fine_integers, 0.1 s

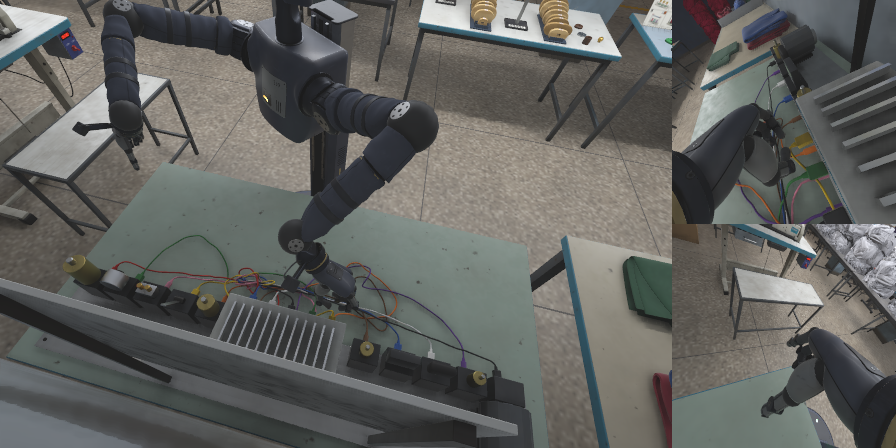R 544 -179 142, 16 -1 -99, -10 -99 0, 72, tips 15 -13 123, 15 105 124, 6 44 74, -10 40 66, -21 39 59. L 378 589 119, 20 15 -97, 60 -80 0, 6, tips 18 -31 106, 18 -62 108, 6 -43 74, -10 -41 66, -21 -40 59. Base. Camera 583 766 862, -41 -40 -82, -75 66 5
54425,-17874,14221,31213,-1567,2508,7203,1530,-1261,12282,1480,10533,12377,610,4351,7402,-1010,4029,6604,-2108,3904,5949,37775,58910,11899,-28798,-9625,-3724,641,1754,-3129,10607,1805,-6214,10779,630,-4326,7405,-990,-4053,6610,-2148,-3953,5937,0,0,0

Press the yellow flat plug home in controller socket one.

54427,-17878,14217,31212,-1568,2505,7149,1536,-1264,12281,1480,10528,12382,610,4352,7413,-1012,4031,6587,-2059,3865,5878,38075,59147,11378,-28799,-9628,-3741,630,1763,-3121,10608,1804,-6253,10762,628,-4336,7426,-989,-4059,6591,-2143,-3954,5900,1,0,-1
